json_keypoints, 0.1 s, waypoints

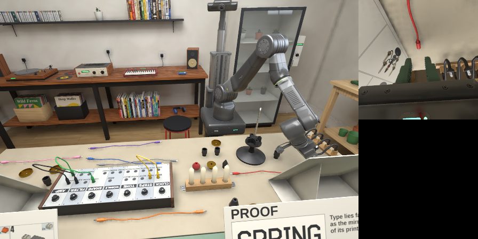R 549 274 72, 1 62 -78, -100 2 0, 26. Base. Camera 1175 -364 668, -87 4 -49, 6 100 -2
{"arm": {"points": [547.8, 199.1, 165.6, 572.4, 273.4, 71.7, 526.2, 274.5, 71.9]}, "base": [0.0, 0.0, 0.000]}

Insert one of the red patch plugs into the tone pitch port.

{"arm": {"points": [547.5, 198.1, 165.1, 572.2, 272.9, 71.7, 526.1, 274.0, 71.7]}, "base": [-0.1, 0.6, 0.000]}
